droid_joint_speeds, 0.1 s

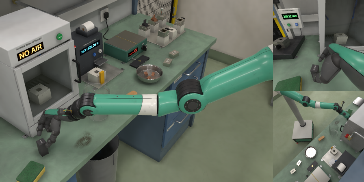R joints -79 50 38 -14 -40 67, 243 886 76, -29 48 -83, 86 51 0, 35, tips 21 20 153, 21 96 155, 8 54 93. Camera -631 689 973, 77 -15 -61, -17 -99 4

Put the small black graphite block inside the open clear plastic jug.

[-0.02, 0.09, -0.23, -0.07, 0.13, 0.09, 0.70, 0.000, 0.000, 0.000, 0.000, 0.000, 0.000, 0.000, 0.000, 0.000]
